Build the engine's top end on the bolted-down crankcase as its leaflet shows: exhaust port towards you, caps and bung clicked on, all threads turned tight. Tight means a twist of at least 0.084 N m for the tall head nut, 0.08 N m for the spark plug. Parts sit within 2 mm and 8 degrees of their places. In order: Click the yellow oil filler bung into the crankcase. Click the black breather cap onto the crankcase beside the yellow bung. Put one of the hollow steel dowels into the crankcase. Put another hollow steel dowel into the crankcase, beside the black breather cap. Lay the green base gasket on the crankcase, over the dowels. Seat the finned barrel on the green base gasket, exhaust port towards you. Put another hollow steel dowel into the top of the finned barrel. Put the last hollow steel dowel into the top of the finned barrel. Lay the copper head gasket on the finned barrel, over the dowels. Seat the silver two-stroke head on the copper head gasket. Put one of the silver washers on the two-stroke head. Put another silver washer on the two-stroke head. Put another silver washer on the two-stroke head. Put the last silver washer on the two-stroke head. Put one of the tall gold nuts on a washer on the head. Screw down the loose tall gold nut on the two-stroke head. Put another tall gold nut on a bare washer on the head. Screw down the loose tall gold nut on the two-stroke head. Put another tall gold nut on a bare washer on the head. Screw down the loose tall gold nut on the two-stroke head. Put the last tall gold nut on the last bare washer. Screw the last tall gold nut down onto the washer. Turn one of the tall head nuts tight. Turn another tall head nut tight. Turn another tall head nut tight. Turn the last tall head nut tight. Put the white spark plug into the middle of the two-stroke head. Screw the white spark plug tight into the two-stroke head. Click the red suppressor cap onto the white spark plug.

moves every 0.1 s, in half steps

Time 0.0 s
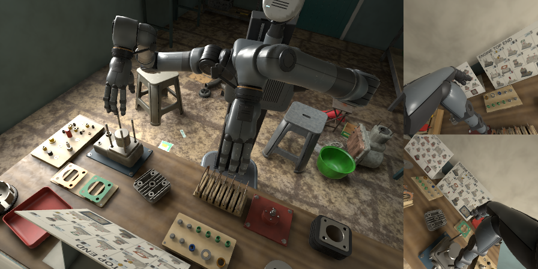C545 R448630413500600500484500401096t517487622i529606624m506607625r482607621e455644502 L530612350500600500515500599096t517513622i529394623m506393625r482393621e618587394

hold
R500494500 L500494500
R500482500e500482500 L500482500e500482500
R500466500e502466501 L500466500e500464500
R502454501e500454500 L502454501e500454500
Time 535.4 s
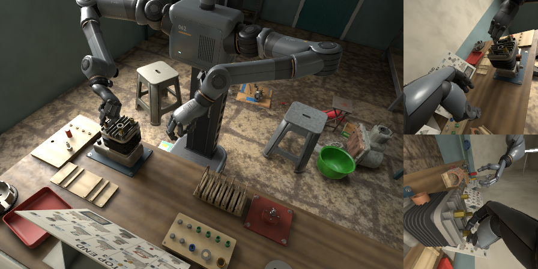C545 R426657412483571432586477455000t510535623i524554623m506544564r487541558e387602535 L498645395500600500586500552047t517485624i526422625m506422625r487460566e607585430

R501492496499542502500t517539480i498471483m500501499r500501499
R496490499497538501500
R494490498497520503500
Rt515540478r500501499
Rt510536480i498471482
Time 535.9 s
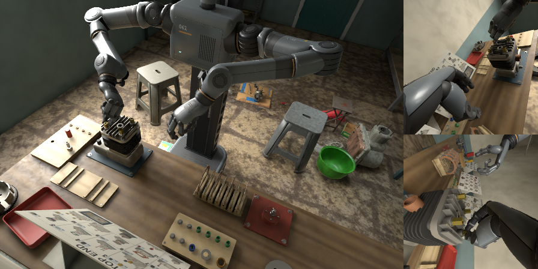C545 R426657413468571438574478436000t516537623i524553623m506545563r487542557e390619539 L499645396500600500586500552047t517485624i526422625m506422625r487460566e607585430

hold
Re497488492
Re492466488
R494496487e490452483
Re491454484
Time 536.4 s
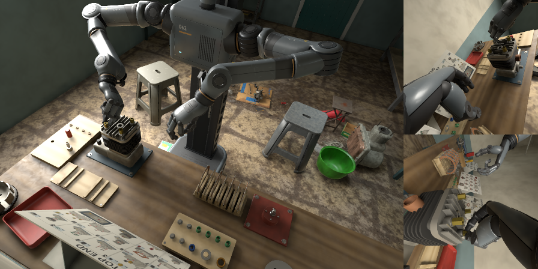C545 R426657413467571438574478436000t516537623i524553623m506545563r486543556e388613537 L499645396500600500586500552047t517485624i526422625m506422625r487460566e607585430

Re494458483 L500502496
Re495456481
Re496458479
Rt507524490i499482491e496466483
Rt501504499i500497499
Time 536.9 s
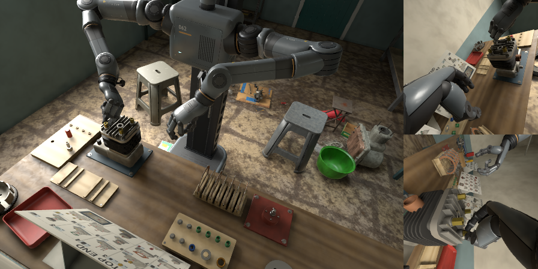C545 R426657413467571438574478436000t516537623i524553623m506545563r486543556e387603534 L499644396500600500586500551047t517485624i526422625m506422625r487460566e607585430

Rt500499500i500501500
Ri500502500
Rt500500499i500503500
R492498493t500500499i500503500 L496500499
R491500494t501495499i501509501m500499503r500499503 L496500499
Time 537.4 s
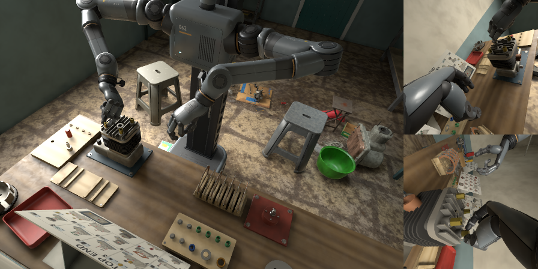C545 R426656412467571437574478436003t516532624i524557624m506545563r486543556e387602533 L499645396500600500586500552047t517485624i526422625m506422625r487460566e607585430

Rt501495500i501510501m500500506r500498506
Rt501495500i501510501m500501507r500498508
Rt500499501i500504501m500500506r500498506
R502498501i500499500m500500505r500499505
Rt500501500i500497500m500499504r500500503
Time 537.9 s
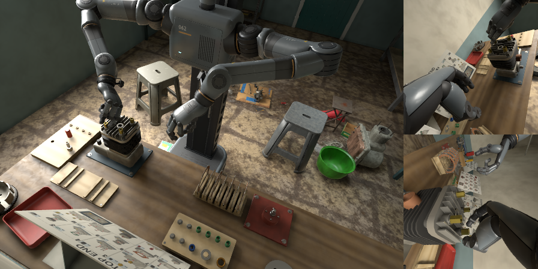C545 R425656412467571437574478436012t517527624i525568625m506545571r487540564e387602533 L498645396500600500586500552047t517485624i526422625m506422625r487460566e607585429

R500494500m500499503
R500482500
R499474502500492500500m500500501
R499476502500474500500
R496484500500460500500
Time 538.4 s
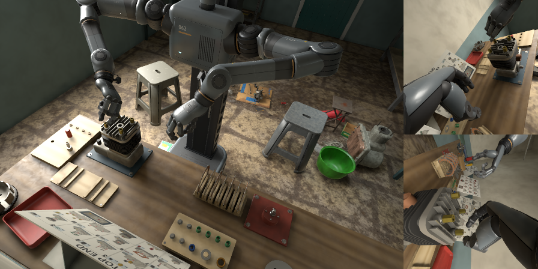C545 R426652412472570435579478443010t517528623i525565625m506544575r487540567e387598534 L498645396500600500586500552047t517485624i526422625m506422625r487460566e607585429

R493492501498452499500e500488500
R491498501498446499500e499500487
R492502499500438500500e497506469
R493500497502432501500
R493502497502434501500
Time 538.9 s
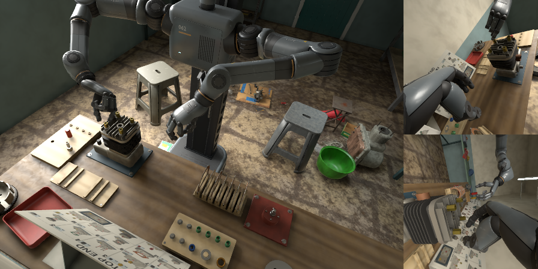C545 R425650412510570429597478492010t517528623i525565625m506544575r487540567e387597528 L498645396500600500586500552047t517485624i526422625m506422625r487460566e607585430

R493502497500440500500
R494504498500446500500
R496508499501454503500
R499516497501466503500
R500522496502478501500
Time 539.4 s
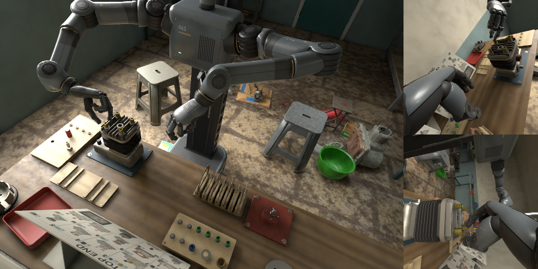C545 R424652412540570441591479536010t517528623i525565625m506544575r487540567e389602512 L498645395500600500586500552047t517485624i526422625m506422625r487460566e607585430

R501526498
R500522500500496500500
R501512503
R502504501
hold
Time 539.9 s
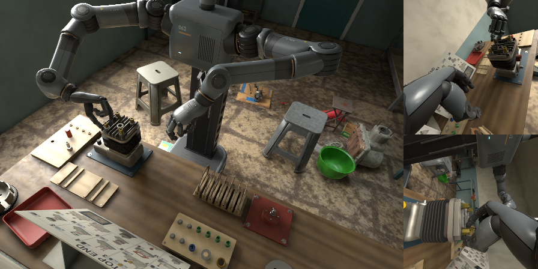C545 R425656412544570443588478541010t517528623i525565625m506544575r487540567e390605509 L498645396500600500586500552047t517485624i526422625m506422625r487460566e607585430

R500500500
Rt500504500i500496500
R500500500501502503500 L500500500
R500502500t500504500i499495500
Rt500504500i499495500
Rt500504500i500501500
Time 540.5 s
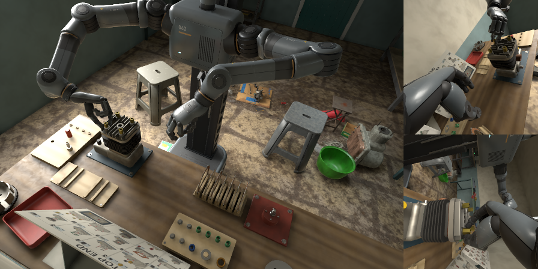C545 R425657412542571443589479540003t517532623i525561625m506544575r487540567e390604509 L498645395500600500586500552047t517485624i526422625m506422625r487460566e607585430

R500500500t500504500i500501500
R500500500500506500500t500502499i499494498
R503500503500524500500t502516494i498479492m500500498r500500498
R505498504500540500500t504529487i497468484m500500497r500500497
R505498504500546500500t505535482i497465479
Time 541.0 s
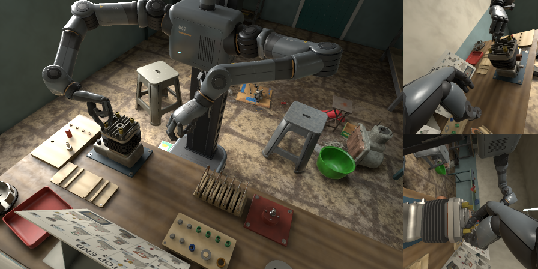C545 R425657412532571437595479525000t516535623i524558624m506544573r487540565e388603516 L498645395500600500586500552047t517485624i526422625m506422625r487460566e607585430

R503498503498546499500i497467480m500500497r500500497
R501496503498546499500t508535482m500500497r500500497
R502494501500546500500i497468481m500500497
R502494501500546500500m500500497r500500497
R500494500497540501500
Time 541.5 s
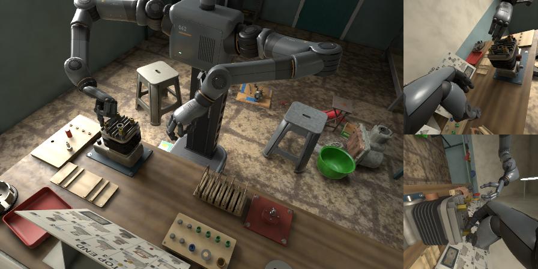C545 R426658412503572430596479483000t512536623i524555623m506544569r487540561e387601529 L499645395500600500586500552047t517485624i526422625m506422625r487460566e607585430

R496494500497522501500t512536481i498471482m500500497r500501497
hold
Ri498471483m500500497r500501498
R494494500t514535482m500500497r500501498
Rt509522491i499482491m500500499r500501499
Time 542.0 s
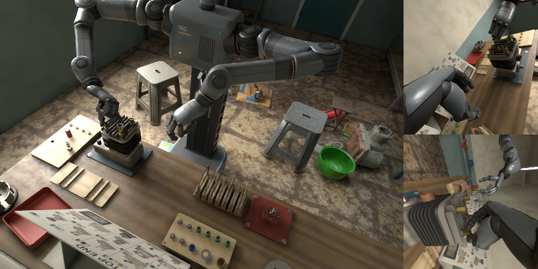C545 R426658412498571430594478474000t511535623i524554623m506544565r487542557e387601531 L499645395500600500586500552047t517485624i526422625m506422625r487460566e607585430

Rt502504499i500497499m500500501r500500501
Rt500499500i500501500m500500502
Rt500499500i500501500r500499501
Rt500498500i500501500
Ri500500499
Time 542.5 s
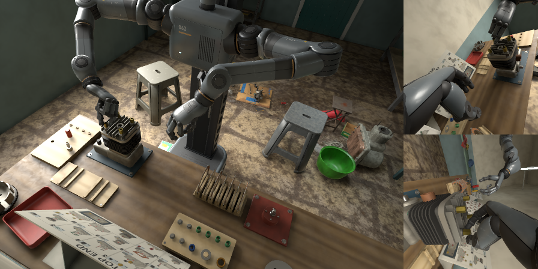C545 R425657413497571430594479474002t511533623i525559624m506544566r487541558e387600532 L498645396500600500586500551047t517485624i526422625m506422625r487460566e607585429

R498498495t502494500i501505500m500500503r500499503
Rt504495500i501507500m500500506r500499505
Rt505496501i501508501m500500506r500499506 L500500500
Ri500504501m500500505r500500505
Ri500500501m500500503r500500504
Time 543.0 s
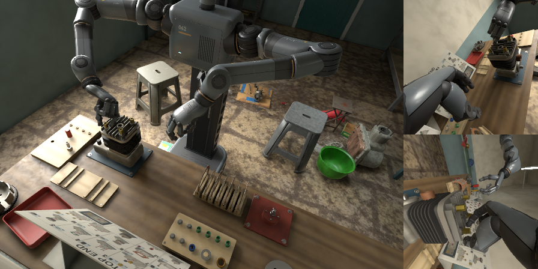C545 R425657412496571430594479474011t516528624i525567625m506544573r487540565e387600531 L498645395500600500586500551047t517485624i526422625m506422625r487460566e607585429

Rt501500500i500498500m500500502
R502494501
R502480501m500500501
R500472500500494500500
R497474501500478500500
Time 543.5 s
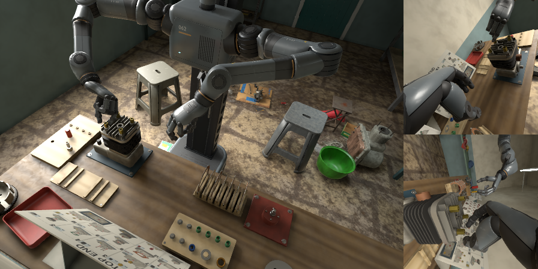C545 R425652412499571429595479478010t516528624i525565625m506544575r487540566e387598531 L498645395500600500586500552047t517485624i526422625m506422625r487460566e607585430

R496482500500460500500e500492472
R492494499500444500500e500500451
R491500496500438500500e504516431
R493502495502442501500e505518427
R497508497502450501500e511518429
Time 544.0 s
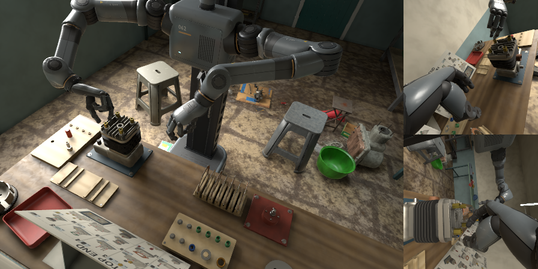C545 R424651412530571436595479522010t516528624i525565625m506544575r487540566e388600518 L498645395500600500586500552047t517485624i526422625m506422625r487460566e607585430

R499516497500462500500
R499524497500476500500
R501524498
R500522500
hold
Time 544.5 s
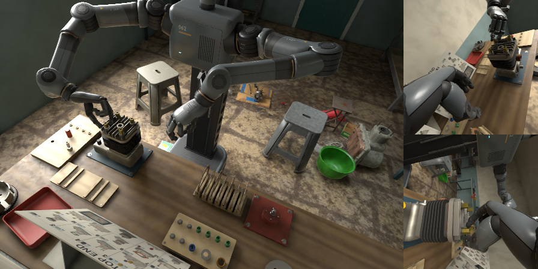C545 R425656412542571443589479540010t516528624i525565625m506544575r487540566e390604509 L498645395500600500586500552047t517485624i526422625m506422625r487460566e607585430

hold
R502500501
hold
hold
R500500500500498500500t501501500i500499500
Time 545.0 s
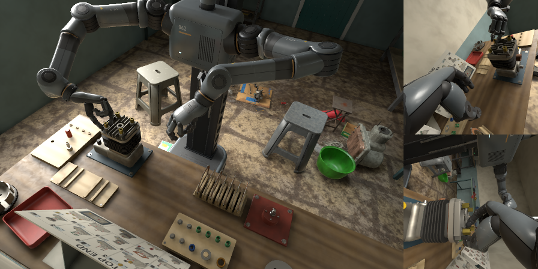C545 R425657412542571443589479540010t516528624i525565625m506544575r487540566e390604509 L498645395500600500586500552047t517485624i526422625m506422625r487460566e607585430

Rt501505500i500496500
R502500501499498502500t500505500
Rt500505500i500496500
Rt500504500i500496500
R500500500500502500500t500504500i500496500
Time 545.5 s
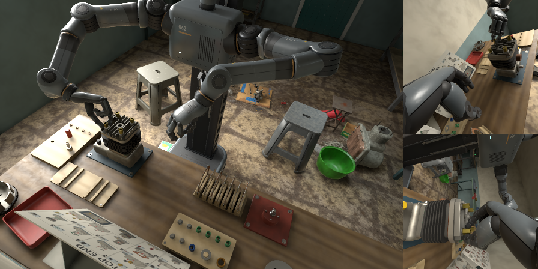C545 R425657412542571443589480541002t517533624i525560625m506544575r487540566e390604508 L498645395500600500586500552047t517485624i526422625m506422625r487460566e607585429

R501500503501520498500t500501500i500499500
R503500503501538498500t501514495i499486494m500500499r500500499
R505498504500544500500t503527488i498474486m500500497r500500497
R505498504500546500500t505536481i497466479
R503496503498546499500t506534482i497468481m500500497r500500497
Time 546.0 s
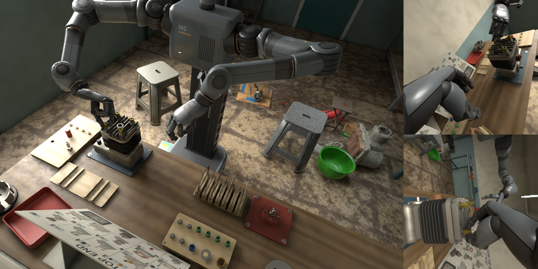C545 R425658412520571433598479507000t514536623i524557623m506544572r487540564e387602521 L498645395500600500586500552047t517485624i526422625m506422625r487460566e607585430

R503494503498546499500t508534482m500500497r500500497
R504494501497546501500m500500497r500500497
R504494501499544502500m500500497r500500497
R499494502499528502500
Rt512535482i498471483m500500497r500501497
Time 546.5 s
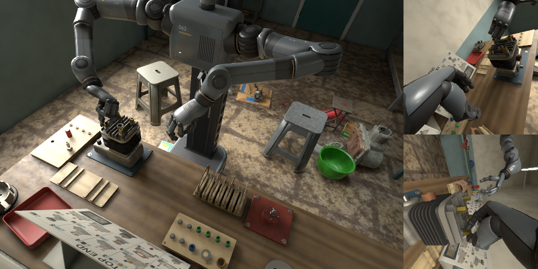C545 R426658412497572430594479475000t511536622i524555623m506544568r487540560e387600531 L499645395500600500586500552047t517485624i526422625m506422625r487460566e607585430

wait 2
Rt510527488i498478488m500500498
Rt503510497i499492497m500501500
Rt500499500i500501500m500500501r500500501
R496494500t500499500i500501500
Rt500499500i500501500
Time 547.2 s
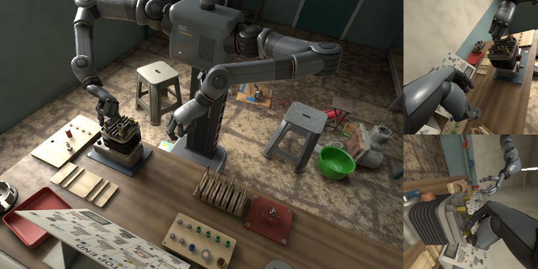C545 R425657412497571430594479475000t511534623i524558624m506544566r487541558e387600531 L499645395500600500586500552047t517485624i526422625m506422625r487460566e607585430

Rt500498500i500501500
Rt501494500i500504500m500500502r500499501
R499500497t504494500i501507500m500500505r500499504
R501500498t505496501i501508501m500500506r500499506
Rm500500505r500500506
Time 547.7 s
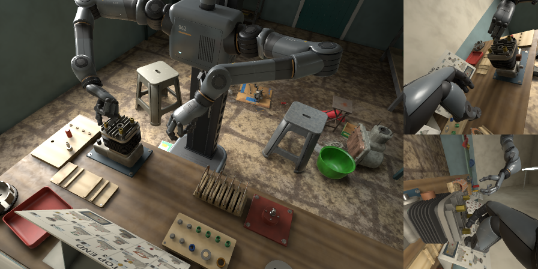C545 R425657412496571430594480474009t514528623i525565624m506544571r487540562e387600531 L498645395500600500586500552047t517485624i526422625m506422625r487460566e607585429

Ri500501501m500500503
Rt502500500i500498500m500500502r500500502
R502498501t501500500i500497500
R500488500m500500501r500500501
R500478500
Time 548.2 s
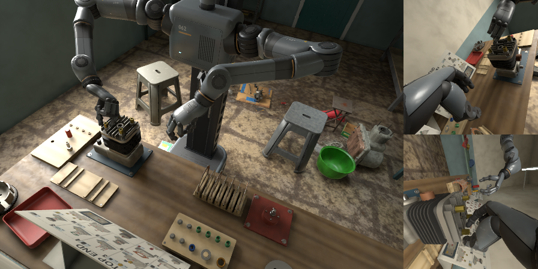C545 R425656412496571430594480474010t517528624i525565625m506544574r487540566e387599531 L498645395500600500586500552047t517485624i526422625m506422625r487460566e607585429

R500474500
R500474500
R499484502
hold
hold
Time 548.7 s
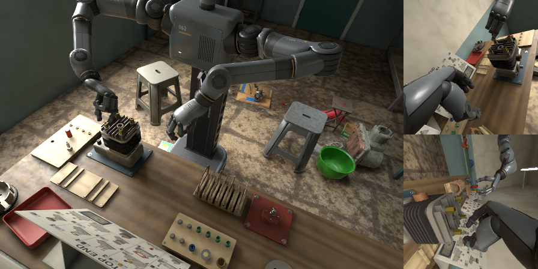C545 R425651412496571430595480474010t517528624i525565625m506544575r487540567e387596532 L499645395500600500586500552047t517485624i526422625m506422625r487460566e607585430

hold
R502500505500492500500
R506498513500482500500
R507498525498466499500
R509500536500452500500
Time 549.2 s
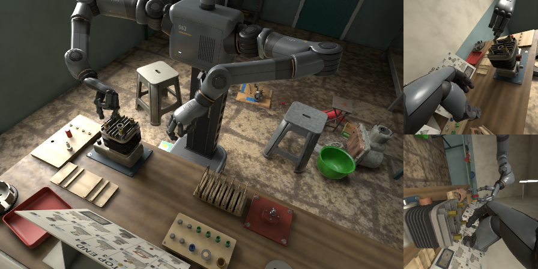C545 R427651416510570430598479493010t517528624i525565625m506544575r487540567e387596532 L499645395500600500586500552047t517485624i526422625m506422625r487460566e607585430

R511500543500442500500e500498478
R513500544500436500500
R513502537500444500500 L500500500
R510506528502458501500
R508514518503474499500
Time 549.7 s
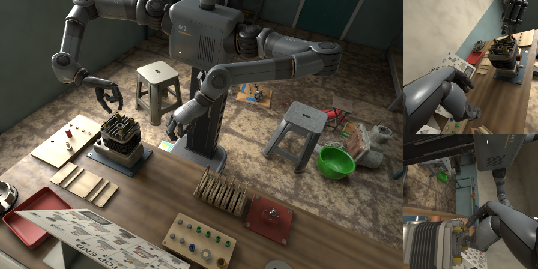C545 R431651426541570442590479538010t517528624i525565625m506544575r487540567e387598525 L498645395500600500586500552047t517485624i526422625m506422625r487460566e607585429

R505524509503488499500
R501526503
R500522500
R500514500499500502500
hold
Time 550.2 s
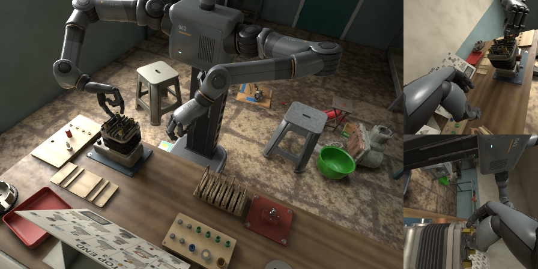C545 R431657427543571444589479541010t517528624i525565625m506544575r487540567e387600523 L498645395500600500586500552047t517485624i526422625m506422625r487460566e607585429

hold
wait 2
Rt500503500i500497500
R503500499t500505500i499495500
R503500499501500498500t500505500
Rt500505500i499495500
